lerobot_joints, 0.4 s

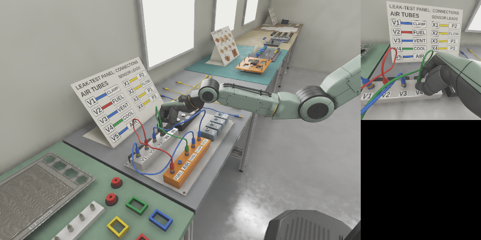R joints -20 33 67 -7 -53 53, 805 281 922, 20 46 -86, 93 -36 2, 0, tips 19 42 148, 23 67 151, 8 54 76, -13 52 67. Torso joints 692. Base. Camera 373 808 1410, 45 -70 -55, -85 -53 -2
{"j1.pos": -20.0, "j2.pos": 33.1, "j3.pos": 66.6, "j4.pos": -7.4, "j5.pos": -52.9, "j6.pos": 53.2, "grip.pos": 0, "thumb_x.pos": 18.7, "thumb_y.pos": 41.9, "thumb_z.pos": 148.2, "index_x.pos": 23.2, "index_y.pos": 66.8, "index_z.pos": 150.5, "middle_x.pos": 8.3, "middle_y.pos": 53.9, "middle_z.pos": 76.1, "ring_x.pos": -13.4, "ring_y.pos": 51.7, "ring_z.pos": 66.8, "t1.pos": 692.5, "forward.pos": 0.0, "left.pos": 0.0, "turn_left.pos": 0.0}

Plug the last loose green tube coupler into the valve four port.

{"j1.pos": -20.1, "j2.pos": 33.0, "j3.pos": 67.5, "j4.pos": -7.6, "j5.pos": -54.3, "j6.pos": 53.2, "grip.pos": 0, "thumb_x.pos": 22.4, "thumb_y.pos": 68.7, "thumb_z.pos": 138.2, "index_x.pos": 26.8, "index_y.pos": 39.1, "index_z.pos": 137.9, "middle_x.pos": 8.3, "middle_y.pos": 53.9, "middle_z.pos": 76.0, "ring_x.pos": -13.4, "ring_y.pos": 51.7, "ring_z.pos": 66.8, "t1.pos": 692.2, "forward.pos": 0.1, "left.pos": 0.0, "turn_left.pos": 0.0}
